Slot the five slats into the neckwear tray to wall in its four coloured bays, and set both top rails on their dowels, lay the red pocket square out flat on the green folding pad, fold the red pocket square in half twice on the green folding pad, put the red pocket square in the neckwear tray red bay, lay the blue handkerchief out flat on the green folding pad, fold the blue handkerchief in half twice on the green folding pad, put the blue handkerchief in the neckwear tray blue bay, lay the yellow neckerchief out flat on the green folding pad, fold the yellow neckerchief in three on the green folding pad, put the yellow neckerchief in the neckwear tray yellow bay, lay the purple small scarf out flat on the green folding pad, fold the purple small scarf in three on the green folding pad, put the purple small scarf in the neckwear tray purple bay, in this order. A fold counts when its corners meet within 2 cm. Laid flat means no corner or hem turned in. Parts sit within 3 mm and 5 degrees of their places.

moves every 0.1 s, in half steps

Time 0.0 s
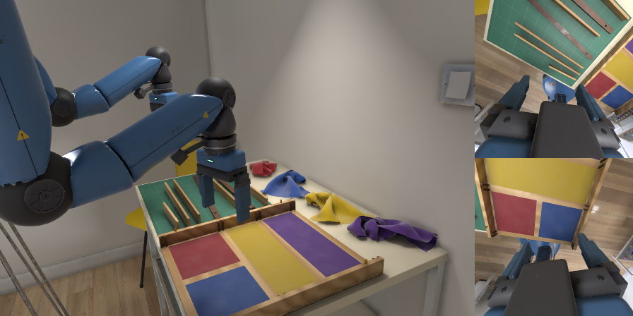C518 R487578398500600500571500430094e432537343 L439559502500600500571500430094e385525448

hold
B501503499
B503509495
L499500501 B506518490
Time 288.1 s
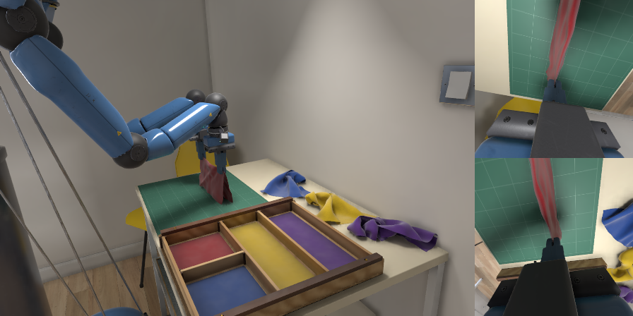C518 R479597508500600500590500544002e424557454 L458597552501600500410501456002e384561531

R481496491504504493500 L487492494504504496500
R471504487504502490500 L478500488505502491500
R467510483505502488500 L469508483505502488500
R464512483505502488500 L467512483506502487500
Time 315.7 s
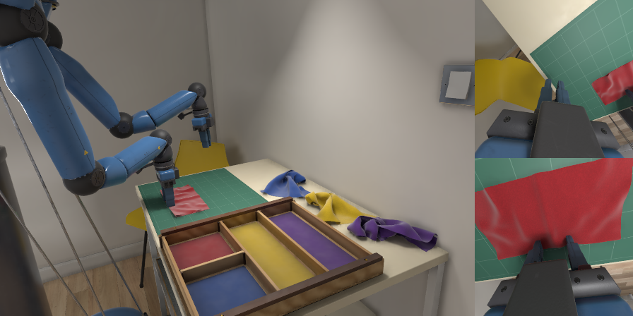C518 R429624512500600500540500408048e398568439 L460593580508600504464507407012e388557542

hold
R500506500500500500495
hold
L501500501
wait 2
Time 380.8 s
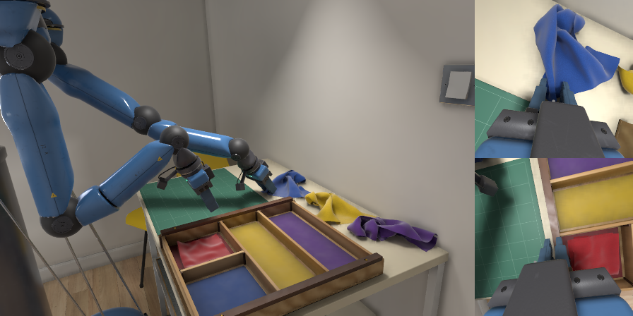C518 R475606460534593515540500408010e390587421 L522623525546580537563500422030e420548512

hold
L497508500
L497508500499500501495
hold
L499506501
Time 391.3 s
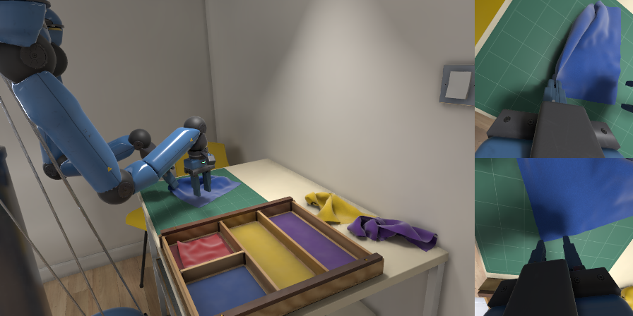C518 R461615508500600501570499572036e412580448 L432618535536589530571495430002e333586520

R496528513499482501500
R497532506499490501500
R497530503
R499524501
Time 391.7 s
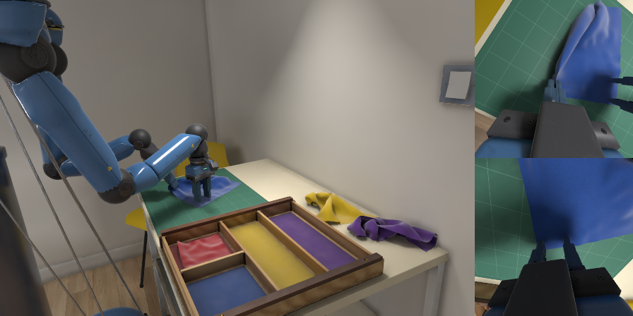C518 R460622510499600500564501576036e412580449 L432618535536589530571495430002e333586520

R499514499
hold
hold
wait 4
R500502500
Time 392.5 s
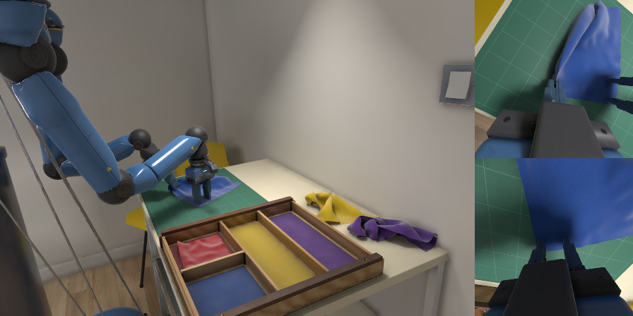C518 R460623509499600500565500576036e412580448 L432618535536589530571495430002e333586520

R500504500
R500504500
R500506500
R500506500
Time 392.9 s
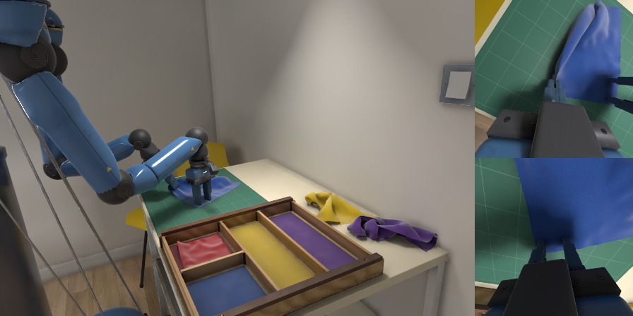C518 R460624510499600500565500576036e411580448 L432618535536589530571495430002e333586520

R500506500
R500506500
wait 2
R500506500500500500500
hold
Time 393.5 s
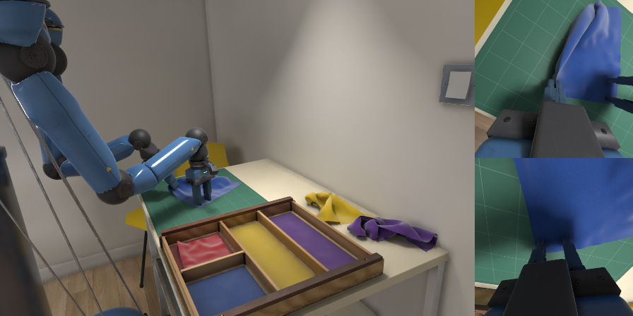C518 R460624510500600500565500576036e411580448 L431618534536589530571495430002e333586520

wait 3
R500504500500500500493
hold
R500506500
hold
hold
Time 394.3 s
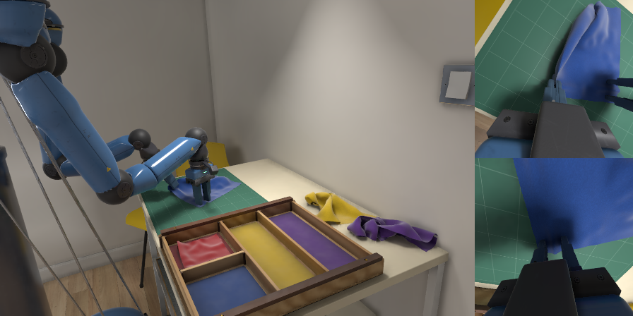C518 R460624510500600500565500576030e411580448 L431618534536589530571495430002e333586520

hold
R500504500500500500493
hold
R499506499
hold
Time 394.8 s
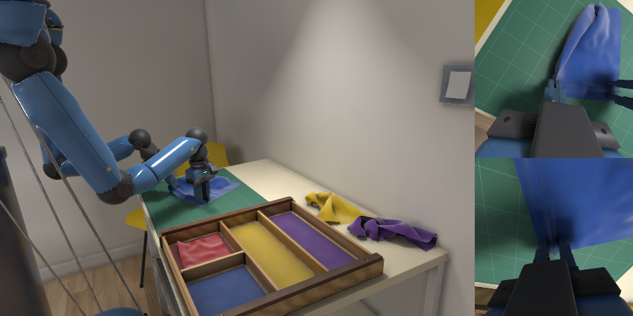C518 R460624510500600500565500576023e411580448 L431618534536589530571495430002e333586520

R500506500500500500494
hold
hold
hold
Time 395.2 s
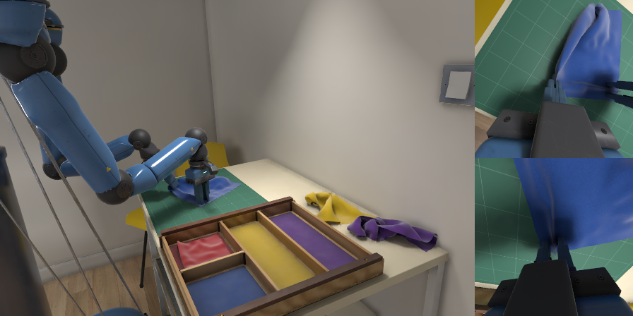C518 R460624510500600500565500576018e411580448 L431618534536589530571495430002e333586520

R500504500501500501494
hold
R501506499500500500500
hold
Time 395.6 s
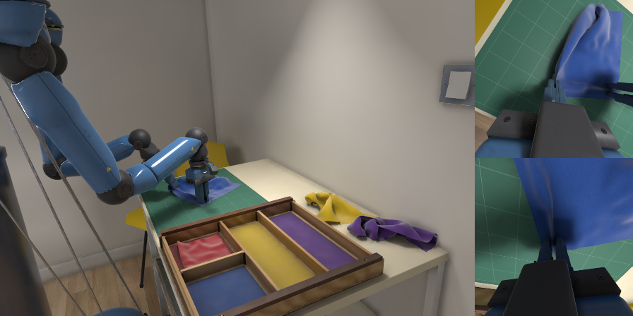C518 R460624510500600500565500576012e411580448 L431618534536589530571495430002e333586520

R500506500500500500496
hold
hold
hold
R500504500500500500495
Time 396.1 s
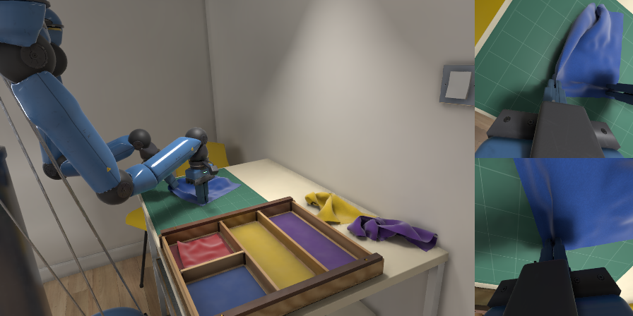C518 R460624510500600500565500576007e411580448 L431618534536589530571495430002e333586520

hold
R500506500
hold
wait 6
R500502500 L501496501
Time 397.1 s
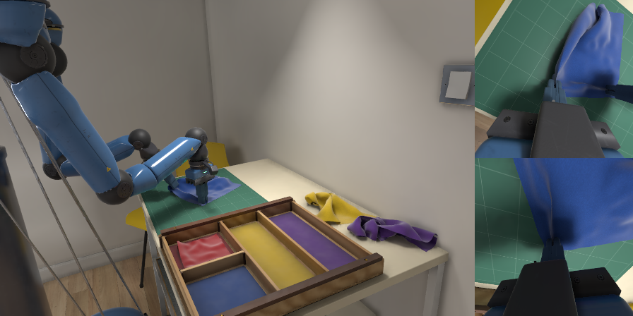C518 R460624510500600500565500576002e411580448 L431618534536589530571495430002e333586520

R500494500e499488499 L501488501e499488499
R500478500e500474500 L500476500e497472500
R500462500e500462500 L499464499e497462500
R499452499e501458501 L499452499e500460500
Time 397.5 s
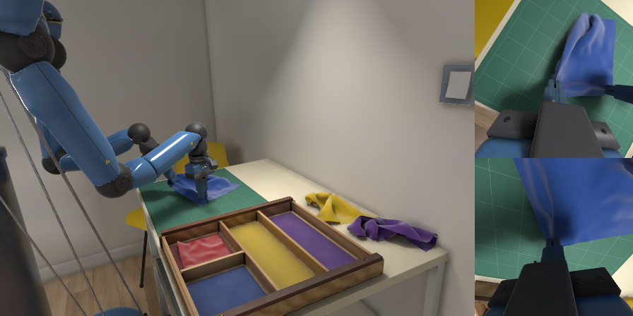C518 R460618510500600500565500576002e411575448 L432611535536589530571495430002e333581520

R499446499e501458501 L500446500e503458500
R500454500e501458501 L500454500e500458500
R500456500e501458501 L500456500e500458500
R500458500e501458501 L500458500e500458500
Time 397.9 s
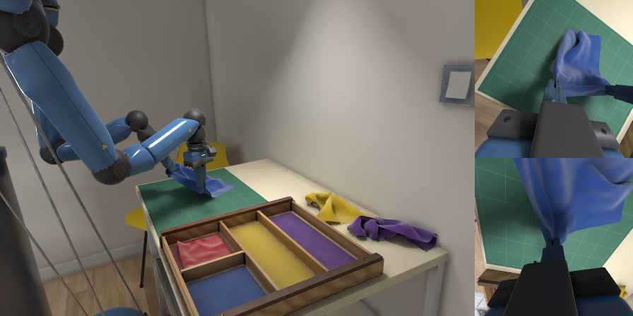C518 R460609509500600500565500576002e411566448 L431602535536589530571495430002e334571520

R500458500e501458501 L500458500e500458500
R500460500e500458500 L500460500e497458500
R500458500e500458500 L500458500e499458499
R499460499e500458500 L500460500e497458500
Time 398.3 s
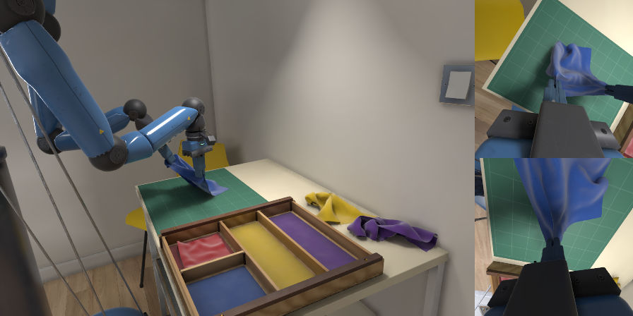C518 R460600510500600500565500576002e411556448 L432592535536589530571495430002e334562520

R499460499e500458500 L500458500e499458499
R500458500e501458501 L500456500e500458500
R500458500e501458501 L500458500e500458500
R500466500e500458500 L500466500e497458500
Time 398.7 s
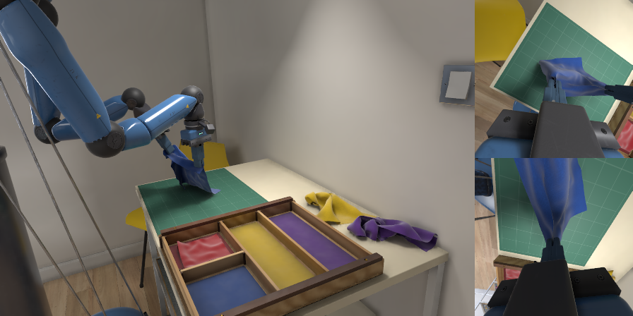C518 R460590510500600500565500576002e411547448 L432582535536589530571495430002e334553520

R500478500e499466499 L500478500e494464500
hold
hold
R500498500
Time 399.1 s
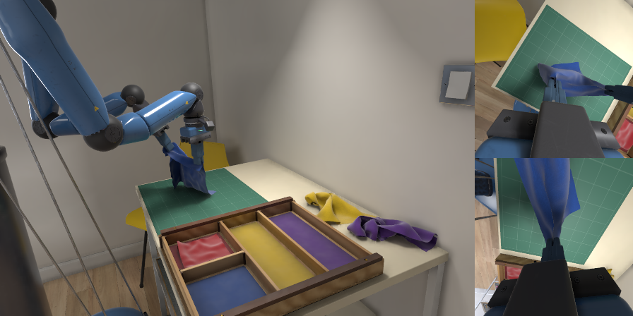C518 R460588509500600500565500576002e411543448 L432580535536589530571495430002e333548520

hold
hold
hold
hold
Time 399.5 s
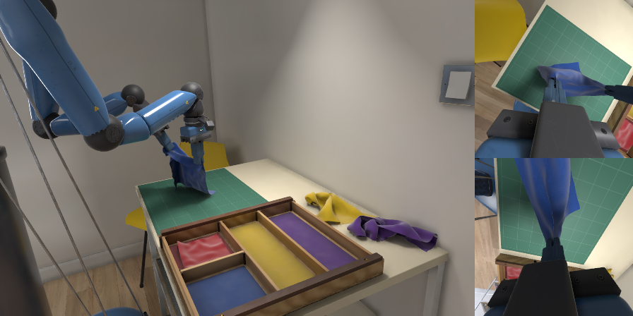C518 R460588509500600500565500576002e411543448 L432580535536589530571495430002e333548520

hold
R506492500501502499500 L510492501499504499500
R514482499503506497500 L520484502497506497500
R523474499504508496500 L530476506496508496500
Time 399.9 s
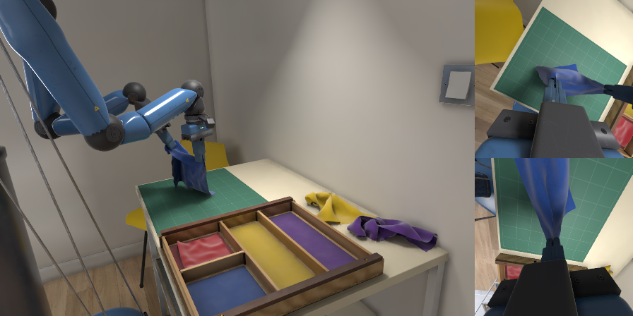C518 R462585509501600502567498574002e412543448 L435578535538589527569493428002e335548520

R527470497507510493500 L536472508496510496500
R531464499507510490500 L543468509494512497500
R533462500507512490500 L546466509493512496500
R534460501507512490500 L547464510493514496500
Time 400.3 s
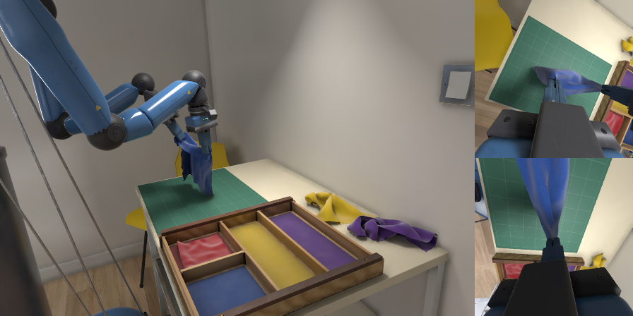C518 R469577509509599507572489568002e413542448 L444571537542589519562487422002e344549520

R534462501508512491500 L547464510494514495500
R535464500508512491500 L549468512496512496500
R537466501508512491500 L550474513496512496500
R540472504508512491500 L553480516498512496500
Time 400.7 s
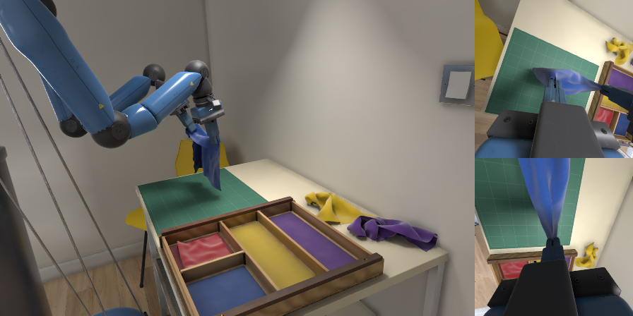C518 R477570509516598512577480560002e416541449 L455565540547588511553483417002e356549521

R543478506508512491500 L555488517500510494500
R547484510510512492500 L556492519501510496500
R550488513511512491500 L558494520501510496500
R550492513511512491500 L555494520501510496500
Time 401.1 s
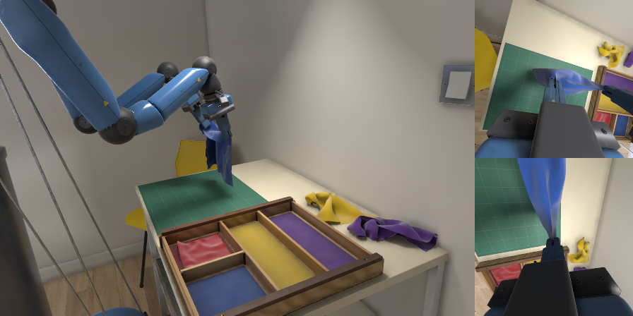C518 R488567512524596517581471551002e420539450 L468563544550586508546482413002e367547524

R550492513512514492500 L555494520503510494500
R549490512512514492500 L556494519503510494500
R549490512510512492500 L555492520501510496500
R542492511508510494500 L546494518501508496500
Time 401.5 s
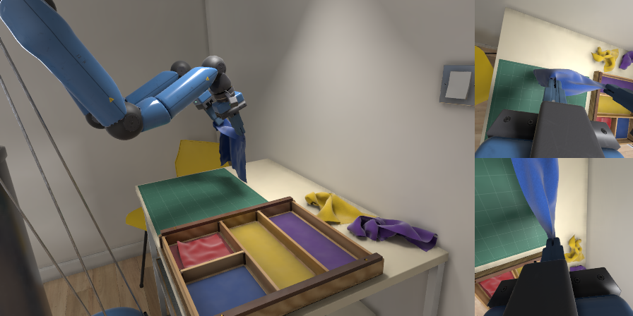C518 R499565515530593522584463541002e424537452 L480562548553585505538481410002e377544527

R534494510508508494500 L539496514501508496500
R526494507507506495500 L530496511
R519496503506506497500 L520496508500504497500
R510498501 L510496504
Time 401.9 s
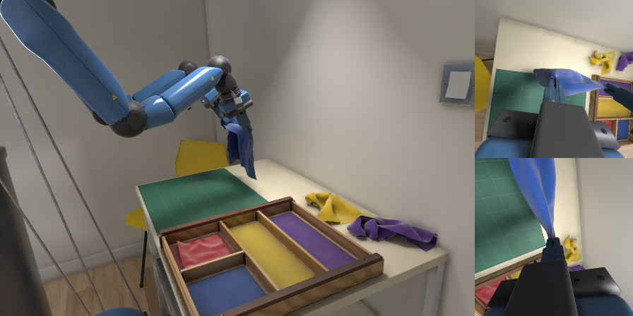C518 R504564516534591524584459535002e426536452 L486562550555584503535481408002e382541529

L501498501
hold
hold
hold
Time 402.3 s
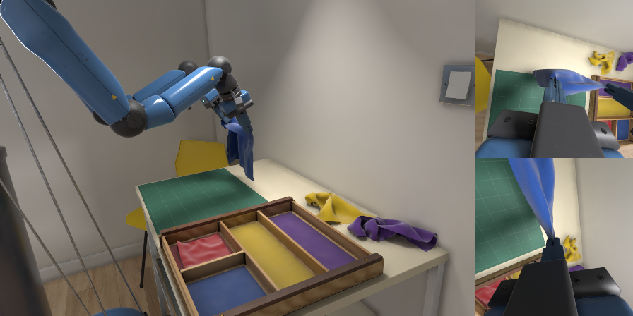C518 R504564516534591524584459535002e426536452 L486562551555583503534481408002e382541529

hold
hold
hold
hold
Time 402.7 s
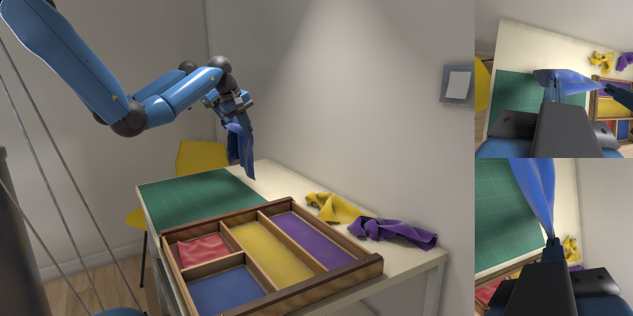C518 R504564516534591524584459535002e426536452 L486562551555583503534481408002e382541529

hold
hold
hold
hold
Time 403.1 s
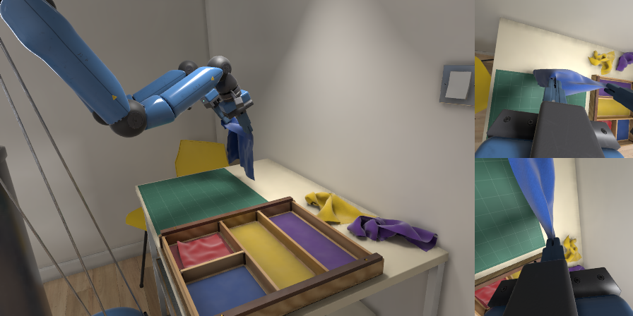C518 R504564516534591524584459535002e426536452 L486562551555583503534481408002e382541529

hold
hold
hold
hold
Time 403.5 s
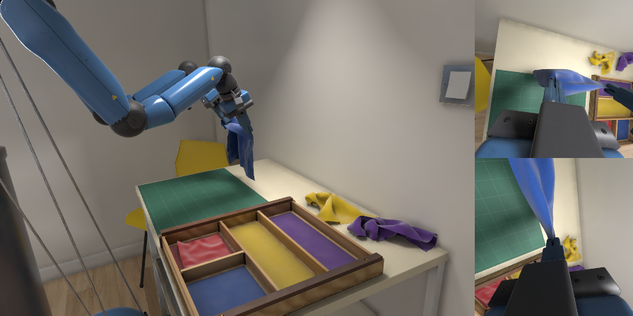C518 R504564516534591524584459535002e426536452 L486562551555583503534481408002e382541529

hold
hold
L500502500503506503500
R500502500 L500506500504512504500
R500504500499500501500 L499508499507518504500
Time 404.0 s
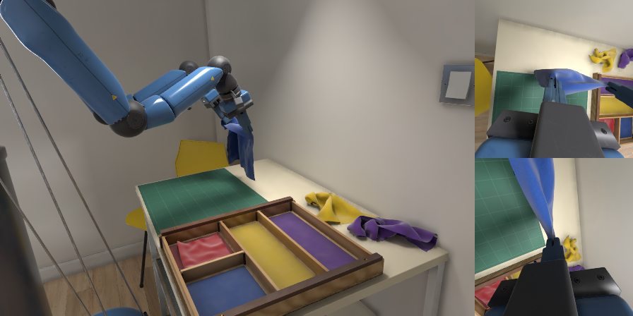C518 R504564516534591524584459535002e426536452 L486562551554584502531483406002e383541530

R497506500497500503500 L497510500510522507500
R497504500497500503500 L499512499512526508500
R500506500 L499512499512528508500
R500506500497500503500 L499512499512530508500
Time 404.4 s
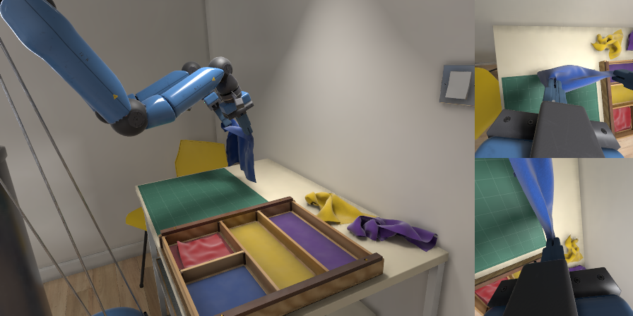C518 R504566516532592523585461535002e427535453 L486565550550587500513492401002e384540530

R499506499 L499512501512530508500
R499506499499500504500 L499514501512528508500
R499508499499500504500 L497512500512528508500
R500506500497500503500 L497512500512528508500
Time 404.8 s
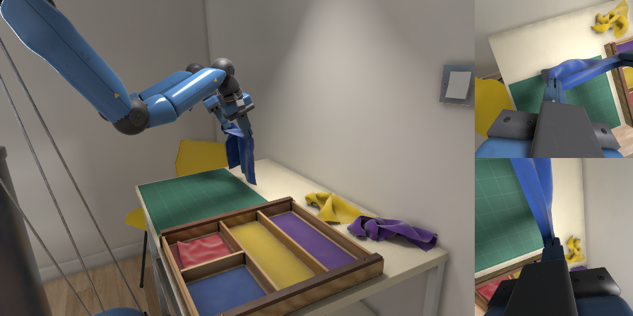C518 R504567516530593522586464536002e428534454 L486568551544590497490501400002e387539531

R499506499497500503500 L497512500512528508500
R499504499 L499514501512528508500
R500504500497500503500 L499512501513528506500
R500506500 L497512500513530506500
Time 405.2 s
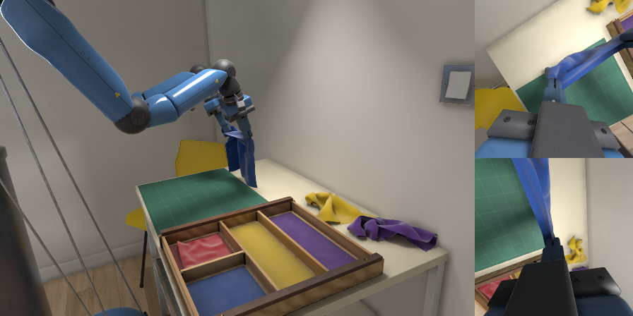C518 R504569516528594521587466537002e429534454 L486571551539592496471508404002e389537532

R500506497497500503500 L496512502512528508500
R500504497 L496512502512524508500
R501502499499502501500 L497510503510520507500
L497506503507516504500
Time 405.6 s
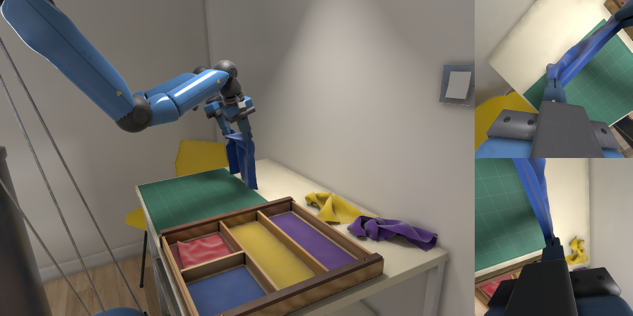C518 R504570516525595519588469537002e429533455 L486574550533594497451514414002e391536532

R501502496497500500500 L497504503504512504500
hold
hold
R503498497
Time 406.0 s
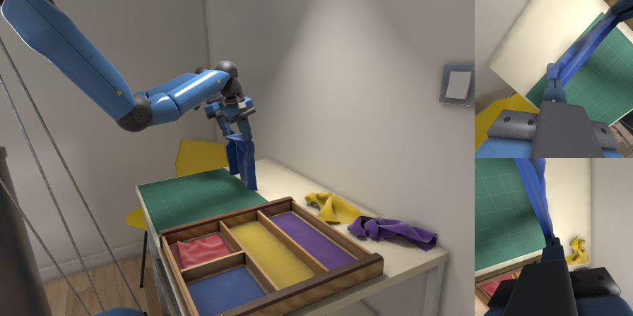C518 R504570516525595519588470538002e430533455 L486574550531595496446515417002e392536532

hold
hold
hold
hold
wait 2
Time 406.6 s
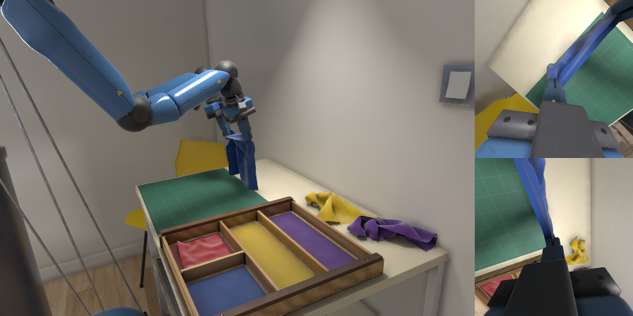C518 R504570516525595519588470538002e430533455 L486574550531595496446515417002e392536532

R497498506 L495500512503498500500
R494498516500502500500 L490500520504498501500
R489496527 L485502532
R486496536501500501500 L482504540504498501500
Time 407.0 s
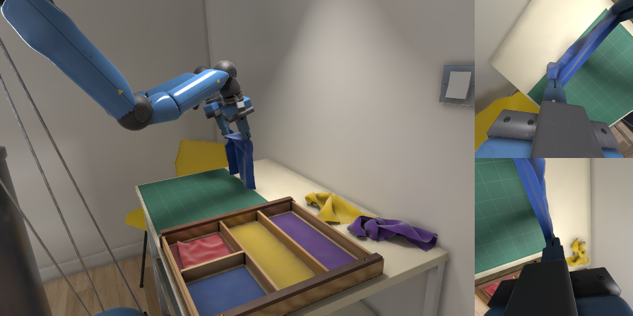C518 R502570520525595519588470537002e430532457 L484574554531595498446516417002e391536533

R484496545 L481504545506498500500
R482498546501502501500 L481502548506498500500
R482496546 L480502549504498501500
R482496543503500500500 L479504543504498501500
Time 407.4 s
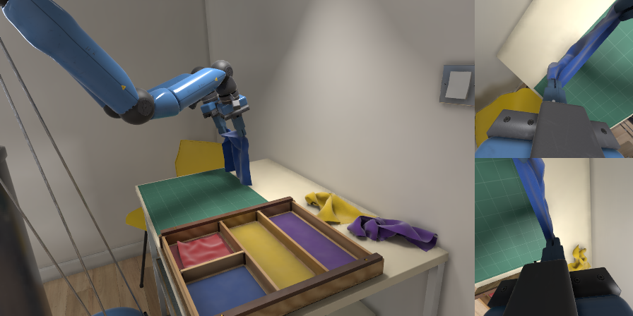C518 R498570530523595520588471536002e430529462 L480575564531595501446518418002e389537536

R480502533 L479508532
R478510521 L478514518504498501500
R476520503 L476522500
R475526486 L474528484
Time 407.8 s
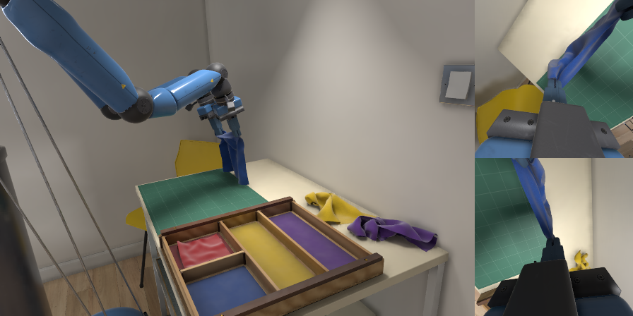C518 R494572535523595521588470537002e428529464 L476578568531595503447520417002e386539536

R476530476 L473528476
R477532471 L473526473
R474532469499502499500 L473526473499500499500
R473530467 L473524470500498497500
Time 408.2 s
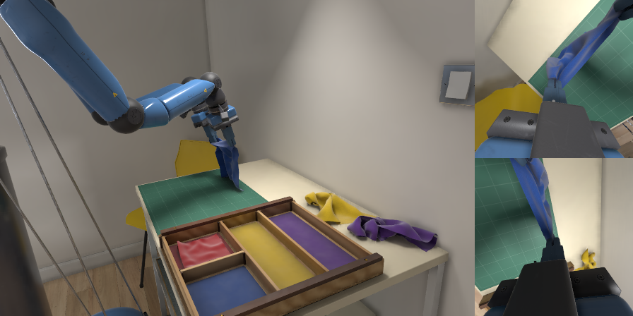C518 R488579529524595521588470536002e422535458 L470584562531595503447520417002e378542532

R473528467 L472524469
R471526466497500500500 L470522467500498500500
R473526464 L472520469499498499500
R473526464499500499500 L473522467500498497500
